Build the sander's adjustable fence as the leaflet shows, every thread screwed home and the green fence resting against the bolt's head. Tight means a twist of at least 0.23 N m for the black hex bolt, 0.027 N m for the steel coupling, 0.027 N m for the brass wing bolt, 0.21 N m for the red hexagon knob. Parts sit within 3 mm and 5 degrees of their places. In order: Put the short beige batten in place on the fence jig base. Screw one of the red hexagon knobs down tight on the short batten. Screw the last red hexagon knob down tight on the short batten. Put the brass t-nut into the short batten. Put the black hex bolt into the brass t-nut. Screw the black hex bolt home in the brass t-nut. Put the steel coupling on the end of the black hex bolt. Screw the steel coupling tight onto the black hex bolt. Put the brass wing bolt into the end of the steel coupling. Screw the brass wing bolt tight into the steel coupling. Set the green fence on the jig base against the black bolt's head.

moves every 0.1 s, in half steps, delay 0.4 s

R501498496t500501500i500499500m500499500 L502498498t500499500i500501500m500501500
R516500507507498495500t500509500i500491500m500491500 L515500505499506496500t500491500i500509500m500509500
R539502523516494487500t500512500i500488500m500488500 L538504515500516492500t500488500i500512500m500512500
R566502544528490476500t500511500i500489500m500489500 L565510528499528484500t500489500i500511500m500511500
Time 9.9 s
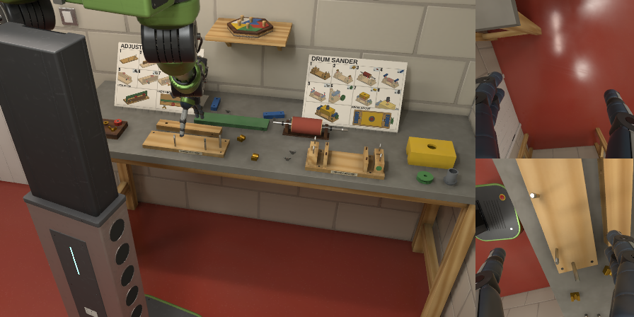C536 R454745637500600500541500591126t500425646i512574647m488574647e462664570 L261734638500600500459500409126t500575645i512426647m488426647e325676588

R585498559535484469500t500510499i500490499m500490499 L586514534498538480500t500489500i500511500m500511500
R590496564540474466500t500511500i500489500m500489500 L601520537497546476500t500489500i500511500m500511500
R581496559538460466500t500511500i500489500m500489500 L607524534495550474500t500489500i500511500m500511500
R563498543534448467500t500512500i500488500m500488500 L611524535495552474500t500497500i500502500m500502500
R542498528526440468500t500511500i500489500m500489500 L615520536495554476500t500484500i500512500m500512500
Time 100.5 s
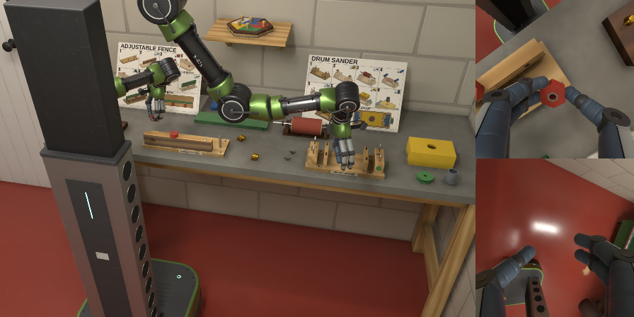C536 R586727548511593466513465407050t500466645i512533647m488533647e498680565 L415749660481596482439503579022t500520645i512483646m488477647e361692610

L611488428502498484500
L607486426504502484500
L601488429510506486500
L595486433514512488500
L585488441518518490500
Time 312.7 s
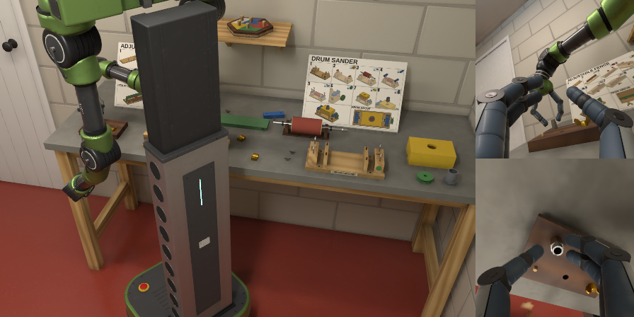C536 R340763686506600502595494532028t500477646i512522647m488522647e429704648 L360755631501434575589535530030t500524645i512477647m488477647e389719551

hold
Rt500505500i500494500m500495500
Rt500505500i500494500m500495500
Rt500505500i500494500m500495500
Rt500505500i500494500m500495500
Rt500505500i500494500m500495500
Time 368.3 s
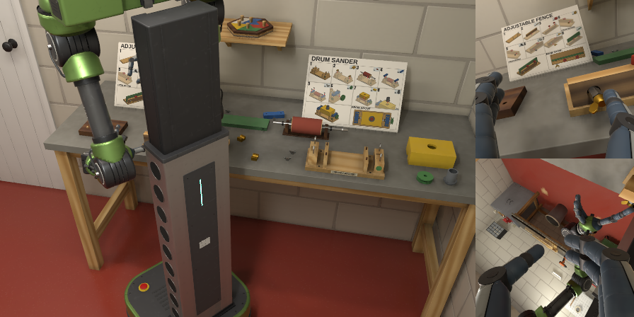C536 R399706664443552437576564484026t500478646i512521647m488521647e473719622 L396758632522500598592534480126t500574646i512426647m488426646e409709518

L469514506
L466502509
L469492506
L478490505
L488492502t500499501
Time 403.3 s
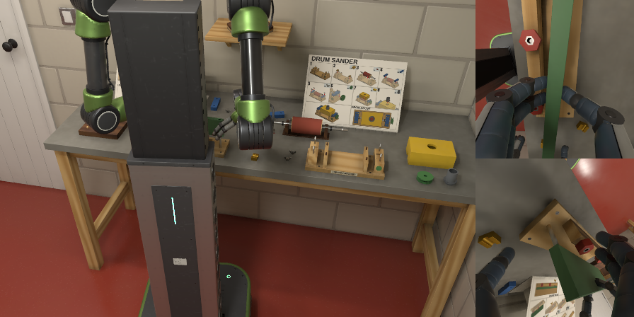C536 R491751630450584520429473435105t500438645i512560647m488561647e513681523 L454741644492600499530503595011t500514644i512485646m488486646e387696573

L502498500
L502496500502500502500
hold
L500500498
L500502498500500502500
L500506498t500471484
L500506498
L500508498
L502510498
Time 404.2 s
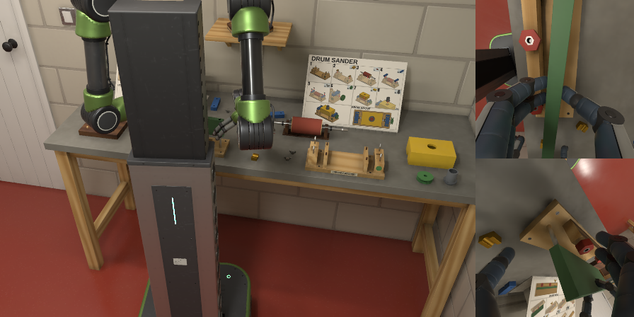C536 R491751630450584520429473435105t500438645i512560647m488561647e513681523 L454740645492600500530503595011t500514644i512485646m488485646e387696573

L503510496
L505512497
L504496499
L504494499
hold
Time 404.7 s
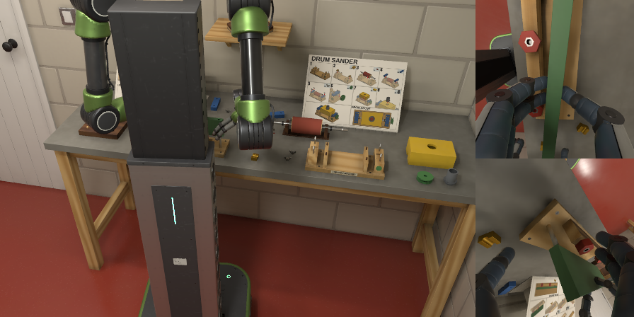C536 R491751630450584520429473435105t500438645i512560647m488561647e513681523 L453742645491600499530503595011t500514644i512485646m488486646e387696573

hold
hold
hold
R506468499t500505500i500496500m500495500 L505498497502500502500
R510436500 L507498497
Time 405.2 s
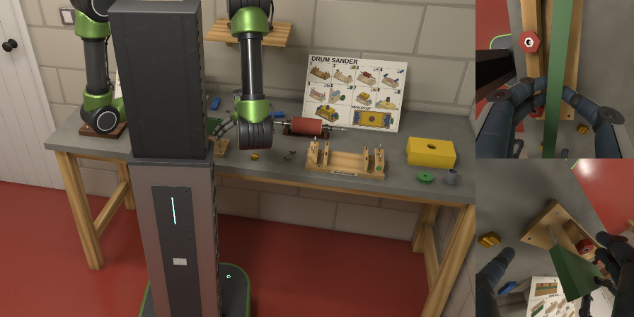C536 R491751630450584520429473435105t500438645i512560647m488561647e513681523 L453742645491600499530503595011t500514644i512485646m488486646e387696573

R510414504t500505500i500496500 L509496497501500504500
R501414508t500505500i500496500m500495500 L507494497
R493426515t500505500i500496500m500495500 L507494497501500504500
R487438520t500505500i500496500m500495500
R482452521t500505500i500496500m500495500 L506498499501500504500
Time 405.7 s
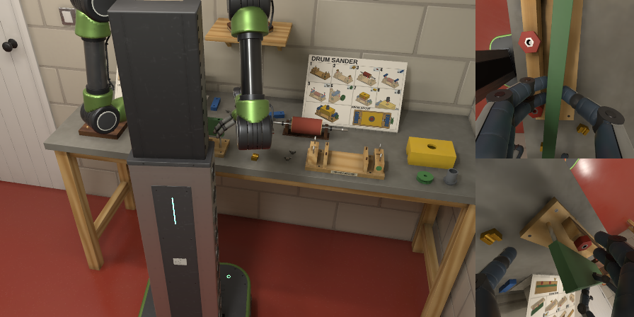C536 R492747630450584520429473435099t500442645i512557647m488557647e512681522 L453742645491600500530503595011t500514644i512485646m488486646e387696573

R478462521t500505500i500495500m500495500
R474476522t500505500m500495500 L504500499501500504500
R472486522t500505500i500495500m500495500 L505498497
R470496519t500505500i500495500m500495500 Li500530483
R473502518t500505500i500495500m500495500
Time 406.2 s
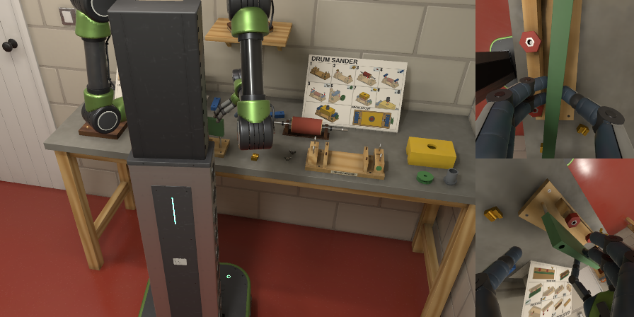C536 R490732633450584520429473435086t500449645i512552647m488551647e514682524 L454741645489599500530503595011t500514644i512485646m488486646e388696574

R473510514t500505500i500495500m500495500
R476516512t500505500i500495500m500495500
R480520509t500505500i500495500m500495500
R485520508t500505500i500495500m500495500
R491514505t500505500i500495500m500495500
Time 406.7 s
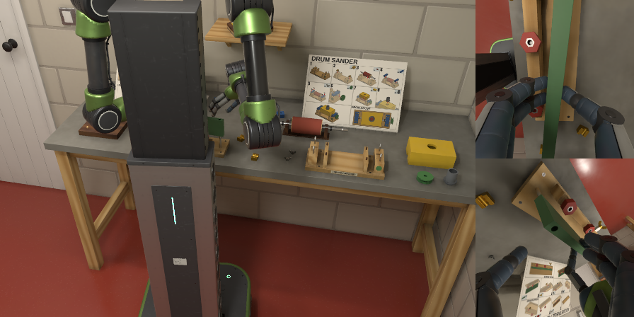C536 R484729638450584520429473435071t500456645i512545647m488544647e519685531 L454740645487599501530503595011t500514644i512486646m488486646e388696575

Rt500505500i500495500m500495500
Rt500505500i500495500m500495500
Rt500505500i500495500m500495500
Rt500505500i500495500m500495500
Rt500505500i500495500m500495500
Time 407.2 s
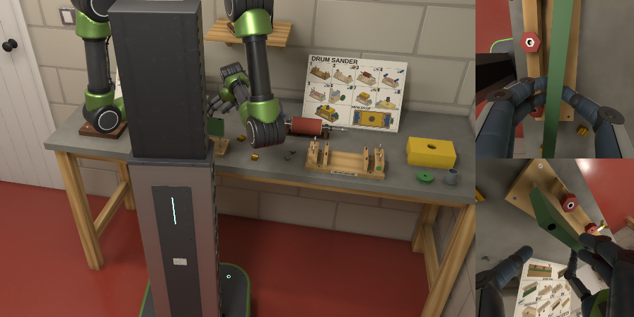C536 R480733640450584520429473435057t500463645i512538647m488537647e522687535 L454740645487599501530503595011t500514644i512486646m488486646e388696575

Rt500505500i500495500m500495500
Rt500505500i500495500m500495500
R502500498t500505500i500495500m500495500
Rt500505500i500495500m500495500
Rt500505500i500495500m500495500
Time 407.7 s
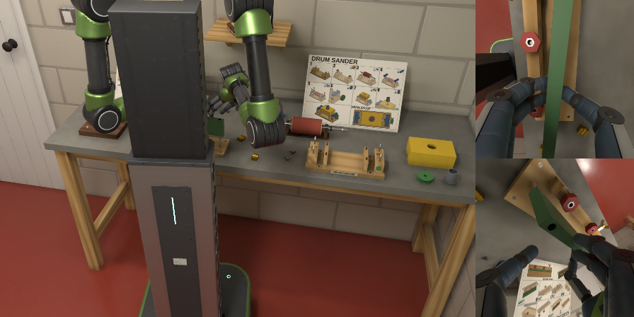C536 R480733640450584520429473435043t500470645i512531647m488530647e522687535 L454740645487599501530503595011t500514644i512486646m488486646e388696575

Rt500505500i500495500m500495500
Rt500505500i500494500m500495500
Rt500505500i500495500m500495500
Rt500505500i500494500m500495500
Rt500505500i500494500m500495500
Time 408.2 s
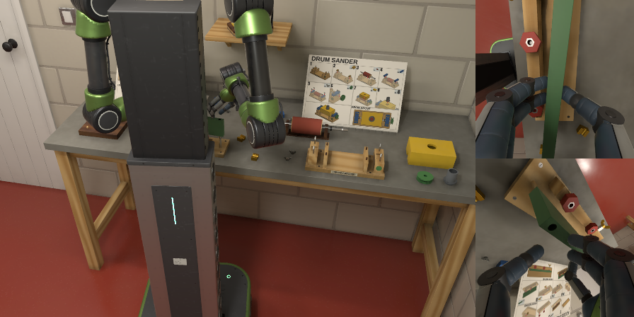C536 R480733640450584520429473435028t500478645i512524647m488523647e522687535 L454740645487599501530503595011t500514644i512486646m488486646e388696575

Rt500505500i500494500m500495500
Rt500505500i500494500m500495500
Rt500505500i500494500m500495500
Rt500505500i500494500m500495500
Rt500505500i500494500m500495500
